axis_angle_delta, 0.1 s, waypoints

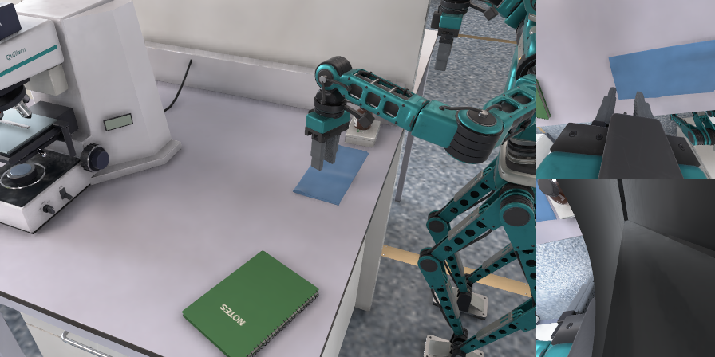R 278 55 209, 0 0 -100, 0 -100 0, 94. L 473 455 89, 2 8 -100, -39 -92 -8, 34. Camera 241 1327 716, 31 -73 -60, -92 -39 -1

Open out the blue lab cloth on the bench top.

right position: 0.0 0.0 0.0
left position: -1.0 -1.5 -0.5; rotation: -0.05 0.04 -1.00 13.7; gripper: 4.1
